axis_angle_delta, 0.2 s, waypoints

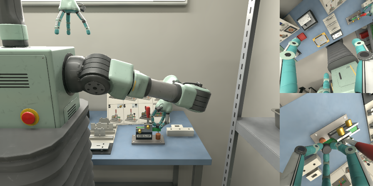R 427 -448 97, 0 26 -97, 85 51 14, 23, tips 0 -19 146, 17 10 146, -17 9 145. L 452 -11 584, 0 0 -100, 0 -100 0, 142, tips 0 82 147, 71 -41 147, -71 -41 147. Base. Camera -512 -348 554, 96 0 -28, 0 -100 0

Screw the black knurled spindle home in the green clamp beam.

right position: 0.1 0.0 -0.1; rotation: 0.00 0.25 -0.97 35.7; gripper: 0.8; thumb: 0.0 0.9 -0.4; index: -1.6 -0.4 -0.8; middle: 1.2 -0.8 -0.5
left position: 0.0 0.0 0.0; rotation: 0.99 0.05 0.09 0.1
base: 0.0 0.0 0.0
